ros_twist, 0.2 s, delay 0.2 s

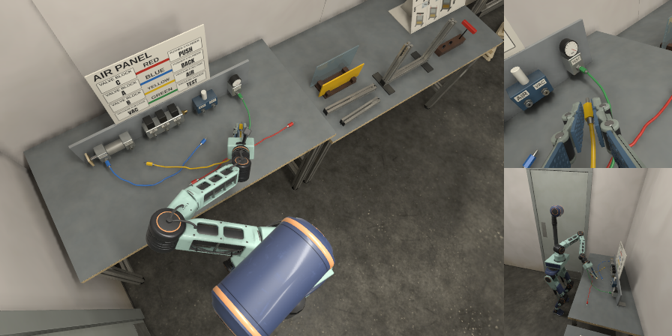R 521 -128 144, 72 -44 -54, -52 -86 1, 15. Base. Camera -42 223 1376, 30 -23 -93, -52 -85 4

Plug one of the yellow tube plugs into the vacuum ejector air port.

twist: {linear: {x: 0.131, y: 0.093, z: -0.059}, angular: {x: 0.05, y: 0.01, z: 0.68}}
gripper: {position: 0.000}
cmd_vel: {linear: {x: 0.000, y: 0.000}, angular: {z: 0.00}}
